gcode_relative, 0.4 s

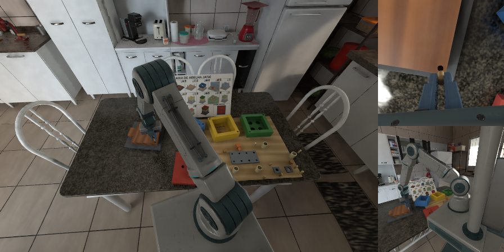R 560 153 91, 0 0 -100, -15 -99 0, 8. Base. Camera -5 125 838, 60 -21 -77, -33 -95 0

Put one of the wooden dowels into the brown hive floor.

G91 G1 X-0.3 Y-0.1 Z-16.4 A0.0 B0.0 C0.0 S0.0
